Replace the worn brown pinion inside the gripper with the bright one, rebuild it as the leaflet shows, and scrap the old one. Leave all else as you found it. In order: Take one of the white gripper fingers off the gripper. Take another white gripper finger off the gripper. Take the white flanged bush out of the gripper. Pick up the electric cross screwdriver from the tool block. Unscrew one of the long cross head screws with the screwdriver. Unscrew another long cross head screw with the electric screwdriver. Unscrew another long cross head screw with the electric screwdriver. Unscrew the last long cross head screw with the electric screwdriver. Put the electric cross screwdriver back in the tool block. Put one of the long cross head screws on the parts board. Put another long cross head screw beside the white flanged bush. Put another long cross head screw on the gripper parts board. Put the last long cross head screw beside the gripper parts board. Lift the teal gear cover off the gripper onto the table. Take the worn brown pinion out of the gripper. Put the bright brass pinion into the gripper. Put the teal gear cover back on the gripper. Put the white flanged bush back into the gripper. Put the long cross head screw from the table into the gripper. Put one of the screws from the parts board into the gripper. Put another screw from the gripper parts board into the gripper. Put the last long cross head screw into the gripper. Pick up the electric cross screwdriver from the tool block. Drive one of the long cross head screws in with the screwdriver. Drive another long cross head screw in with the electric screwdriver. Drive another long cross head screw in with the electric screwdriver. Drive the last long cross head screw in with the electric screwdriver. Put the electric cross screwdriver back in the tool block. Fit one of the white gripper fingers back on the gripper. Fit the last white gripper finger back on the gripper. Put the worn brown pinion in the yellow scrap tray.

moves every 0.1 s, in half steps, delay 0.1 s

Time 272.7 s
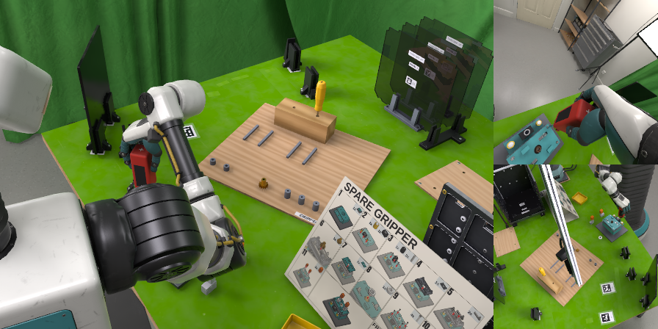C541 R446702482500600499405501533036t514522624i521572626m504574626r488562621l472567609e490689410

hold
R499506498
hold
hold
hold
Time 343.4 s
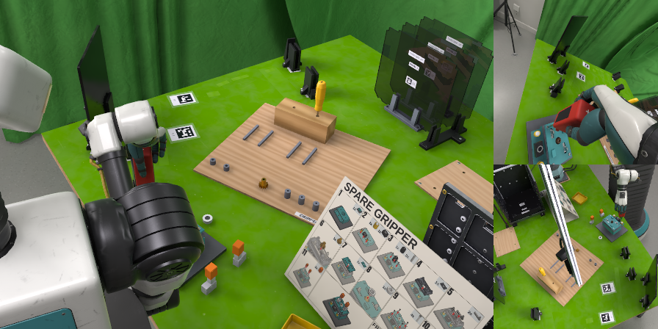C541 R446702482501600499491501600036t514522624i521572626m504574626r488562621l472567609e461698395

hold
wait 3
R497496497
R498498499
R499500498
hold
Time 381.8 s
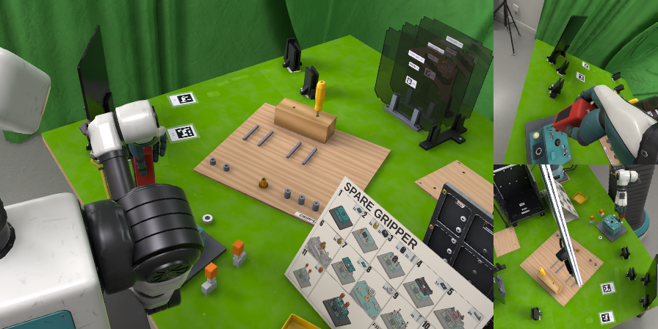C541 R446703483501600499491501600036t514522624i521572626m504574626r488562621l472567609e461698396

hold
hold
hold
hold
hold
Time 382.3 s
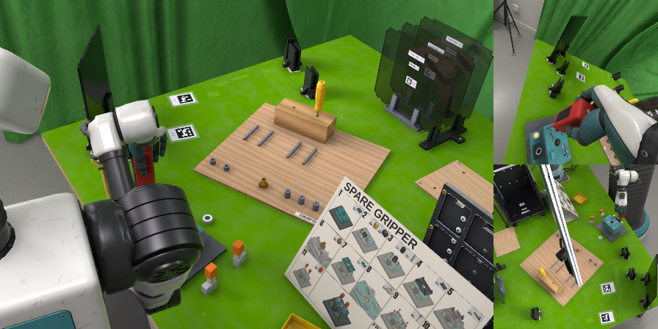C541 R446702483501600499491501600036t514522624i521572626m504574626r488562621l472567609e461698396

hold
hold
hold
hold
hold
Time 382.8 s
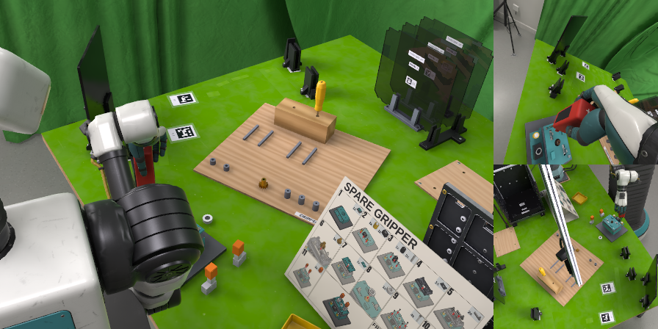C541 R446702483501600499491501600036t514522624i521572626m504574626r488562621l472567609e461698396

hold
hold
hold
hold
hold
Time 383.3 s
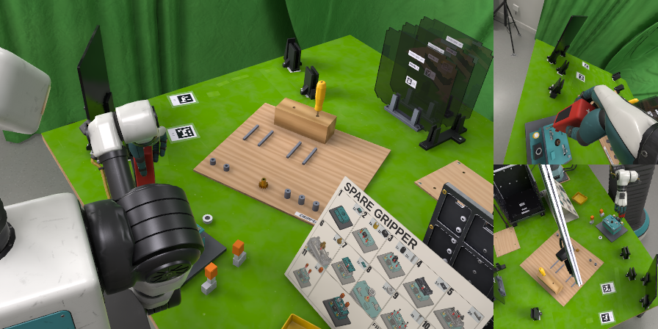C541 R446702483501600499491501600036t514522624i521572626m504574626r488562621l472567609e461698396

hold
hold
hold
hold
hold
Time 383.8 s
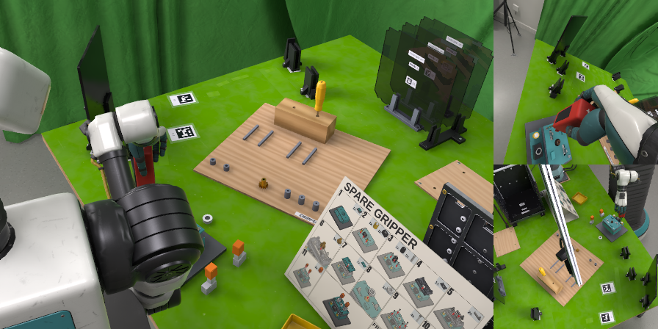C541 R446702483501600499491501600036t514522624i521572626m504574626r488562621l472567609e461698396

hold
hold
hold
hold
hold
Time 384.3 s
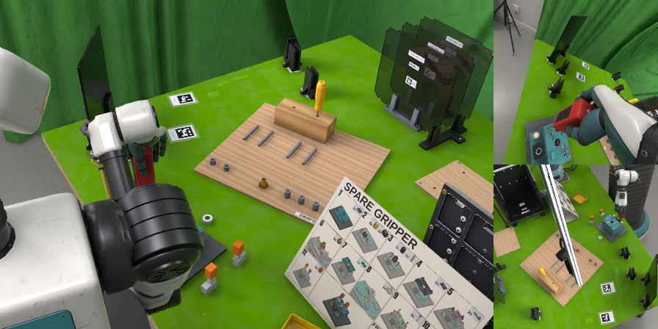C541 R446702483501600499491501600036t514522624i521572626m504574626r488562621l472567609e461698396

hold
hold
hold
hold
hold
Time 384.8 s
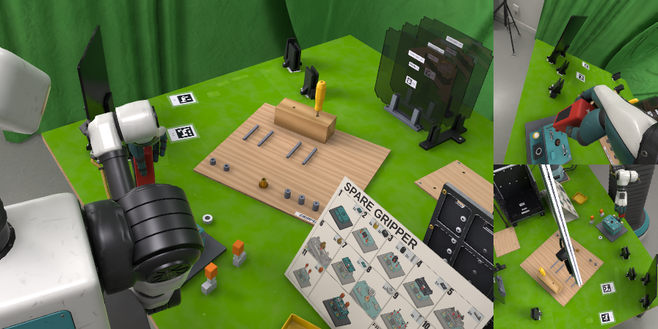C541 R446702483501600499491501600036t514522624i521572626m504574626r488562621l472567609e461698396

hold
hold
hold
hold
hold
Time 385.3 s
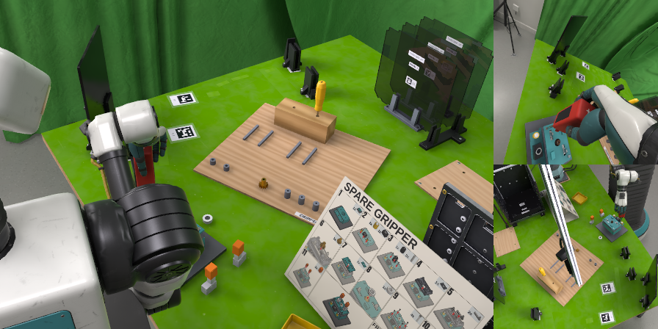C541 R446702483501600499491501600036t514522624i521572626m504574626r488562621l472567609e461698396

hold
hold
hold
hold
hold
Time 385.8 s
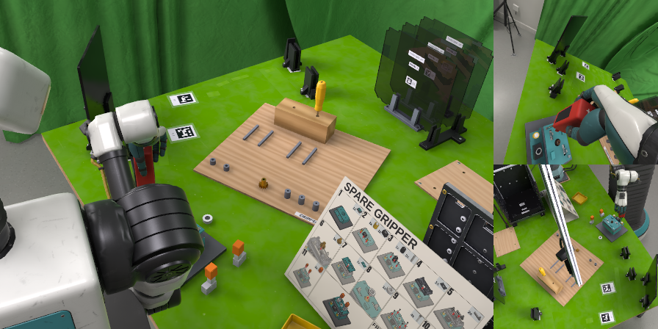C541 R446702483501600499491501600036t514522624i521572626m504574626r488562621l472567609e461698396

hold
hold
hold
hold
hold
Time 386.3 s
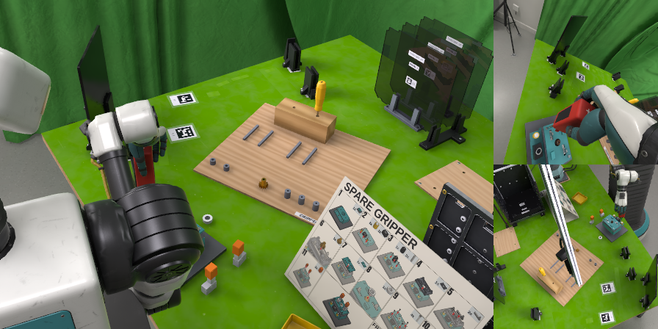C541 R446702483501600499491501600036t514522624i521572626m504574626r488562621l472567609e461698396

hold
hold
hold
hold
hold
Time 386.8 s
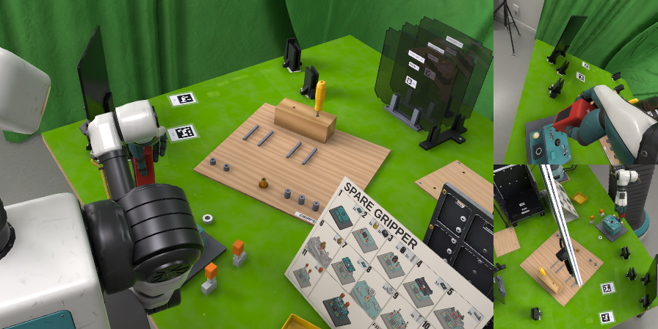C541 R446702483501600499491501600036t514522624i521572626m504574626r488562621l472567609e461698396

hold
hold
hold
hold
hold
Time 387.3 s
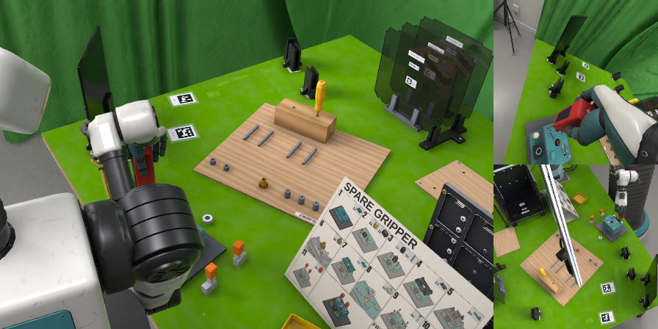C541 R446702483501600499491501600036t514522624i521572626m504574626r488562621l472567609e461698396

hold
hold
hold
hold
hold
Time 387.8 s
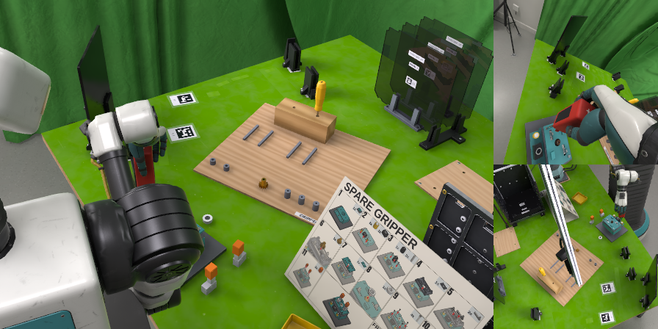C541 R446702483501600499491501600036t514522624i521572626m504574626r488562621l472567609e461698396

hold
hold
hold
hold
hold
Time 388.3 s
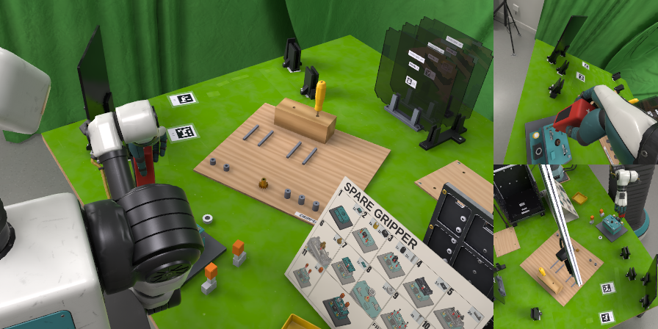C541 R446702483501600499491501600036t514522624i521572626m504574626r488562621l472567609e461698396

hold
hold
hold
hold
hold
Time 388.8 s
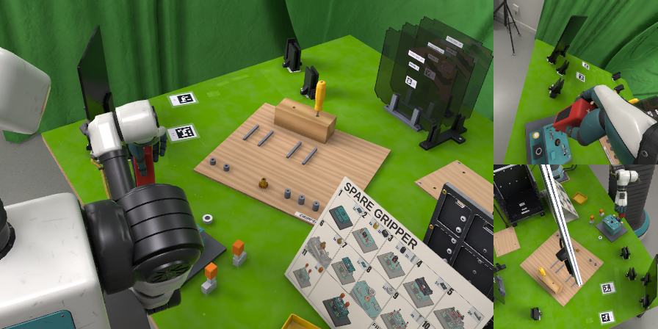C541 R446702483501600499491501600036t514522624i521572626m504574626r488562621l472567609e461698396

hold
hold
hold
hold
hold
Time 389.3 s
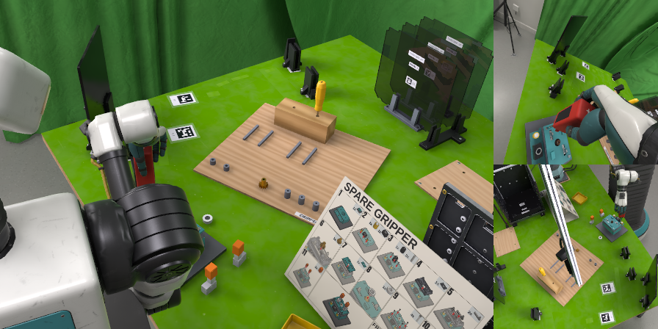C541 R446702483501600499491501600036t514522624i521572626m504574626r488562621l472567609e461698396

hold
hold
hold
hold
hold
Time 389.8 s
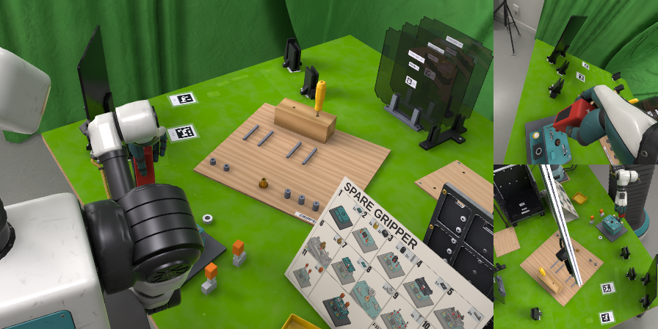C541 R446702483501600499491501600036t514522624i521572626m504574626r488562621l472567609e461698396

hold
hold
hold
hold
hold
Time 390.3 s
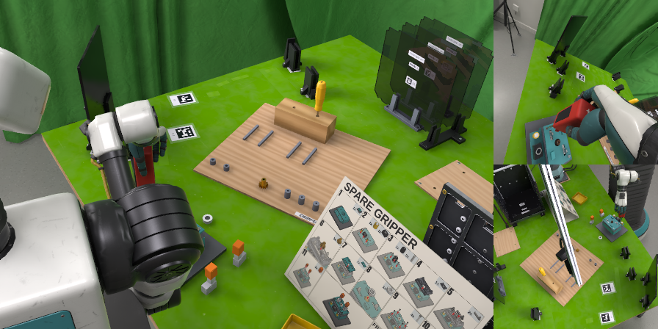C541 R446702483501600499491501600036t514522624i521572626m504574626r488562621l472567609e461698396

hold
hold
hold
R499506496
hold
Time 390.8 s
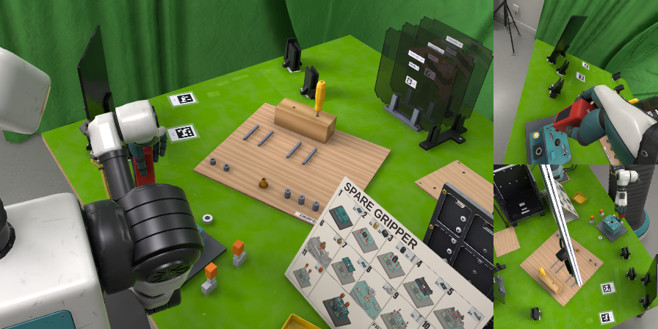C541 R446702483501600499491501600036t514522624i521572626m504574626r488562621l472567609e461698396

R497504497
R497502497
R497500497
R499498498
hold
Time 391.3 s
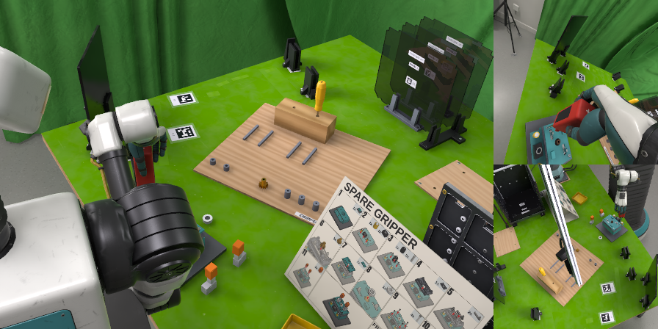C541 R446702483501600499491501600036t514522624i521572626m504574626r488562621l472567609e461698396

R499496498
R497494497
R498492499
hold
R499490498
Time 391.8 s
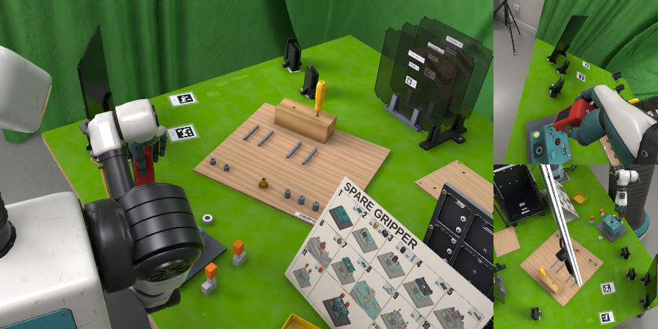C541 R446702483501600499491502600036t514522624i521572626m504574626r488562621l472567609e461698396

hold
R497490497
R497490497
hold
R499492496
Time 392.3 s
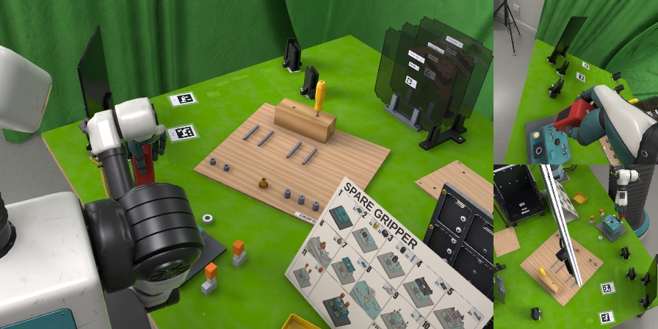C541 R446701483501600499491501600036t514522624i521572626m504574626r488562621l472567609e461698396

R499492496
R499492496
hold
hold
R502492499500492500500
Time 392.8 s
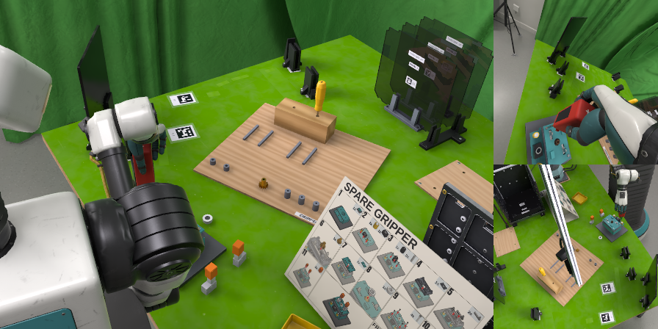C541 R446701483501600499491501600036t514522624i521572626m504574626r488562621l472567609e461698396

R504490501500484500500
R508486506500474500500
R509484508500468500500
R509482510500464500500
R511486507501464502500
